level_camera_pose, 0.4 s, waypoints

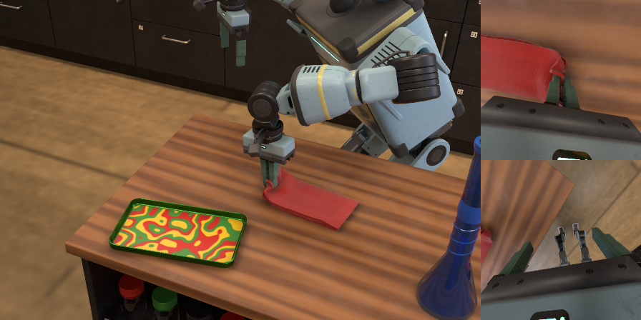R -13 686 1473, 0 100 0, -35 0 94, 110. L 79 863 1146, 8 99 -6, -81 10 57, 7. Camera 891, 1 57 82, 100 -1 0
R497672618500600500465500594110 L520716536508599494419510557007

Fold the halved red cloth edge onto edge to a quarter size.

L521714536505600496418507557005
